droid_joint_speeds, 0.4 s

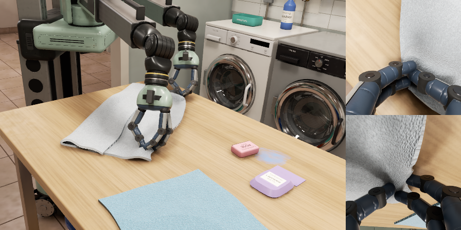R joints 58 85 272 -17 -63 -42, 414 -860 23, -2 -44 -90, 98 -18 7, 5, tips 0 -19 143, 12 11 145, -12 -6 144. L joints -52 84 272 16 -62 44, 483 -485 21, 4 -46 -89, -100 4 -7, 0, tips 0 14 142, 12 9 142, -12 3 141. Torso joints 627. Camera 508 -1603 452, -5 91 -42, 100 8 5

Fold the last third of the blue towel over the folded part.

[0.01, 0.10, -0.007, 0.02, -0.09, -0.04, 1.00, 0.000, -0.011, 0.006, 0.000, 0.007, 0.005, 0.000, 0.011, 0.008, 0.00, 0.11, -0.014, -0.01, -0.10, 0.03, 1.00, 0.000, 0.020, 0.011, 0.000, -0.017, 0.013, 0.000, -0.012, 0.009, 0.001]
